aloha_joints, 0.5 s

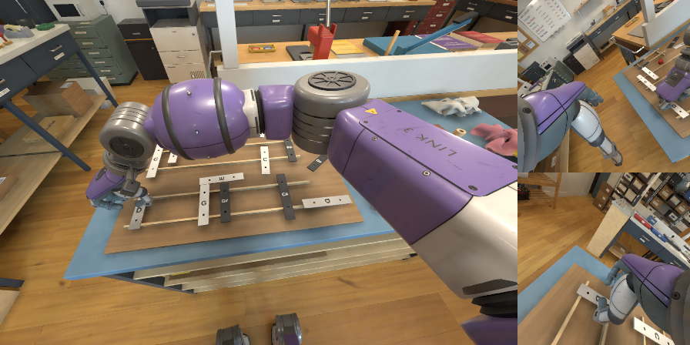R joints 113 -5 -95 84 85 -48 0, 395 255 46, 0 0 -100, 0 100 0, 16, tips 17 25 106, 17 69 107, 7 43 74, -10 40 66. L joints 126 107 -63 119 96 -85 14, 353 444 262, 0 0 -100, -100 0 0, 96, tips 15 12 123, 21 -106 124, 4 -106 125, -13 -107 122. Torso joints 399. Base. Head -8 52. Camera 171 -11 411, 61 -9 -79, -14 -99 0
[2.203, 1.864, -1.106, 2.076, 1.681, -1.475, 0.241, 1.00, 0.015, 0.012, 0.123, 0.021, -0.106, 0.124, 0.004, -0.106, 0.125, -0.013, -0.107, 0.122, 1.971, -0.085, -1.654, 1.468, 1.485, -0.837, -0.009, 0.16, 0.017, 0.025, 0.106, 0.017, 0.069, 0.107, 0.007, 0.043, 0.074, -0.010, 0.040, 0.066, 0.399, 0.000, 0.000, 0.000, -0.141, 0.907]

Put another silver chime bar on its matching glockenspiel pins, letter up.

[2.203, 1.865, -1.108, 2.076, 1.680, -1.474, 0.240, 1.00, 0.015, 0.012, 0.123, 0.021, -0.106, 0.124, 0.004, -0.106, 0.125, -0.013, -0.107, 0.122, 1.879, -0.086, -1.637, 1.447, 1.397, -0.851, -0.028, 0.16, 0.017, 0.025, 0.106, 0.017, 0.068, 0.107, 0.007, 0.043, 0.074, -0.010, 0.040, 0.066, 0.399, 0.000, 0.000, 0.000, -0.142, 0.907]
